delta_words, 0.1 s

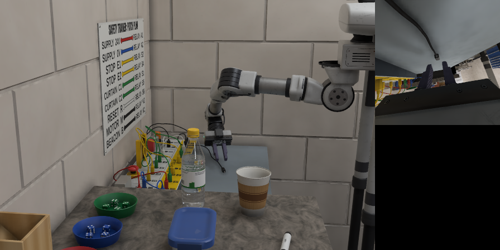R 135 595 1792, 11 62 -78, 99 0 14, 25. Base. Camera 641, 0 25 97, 100 0 0

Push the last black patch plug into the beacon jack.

R right 1 down 2 near 3 tipaway 0 B500500500
